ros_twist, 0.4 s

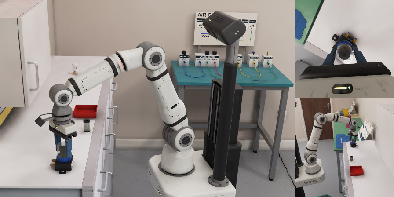R 557 122 66, 0 0 -100, 50 -87 0, 56. Camera 611 1516 825, -24 -90 -37, -97 25 3

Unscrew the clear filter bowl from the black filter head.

twist: {linear: {x: 0.001, y: 0.002, z: -0.001}, angular: {x: 0.00, y: 0.00, z: 0.14}}
gripper: {position: 0.037}
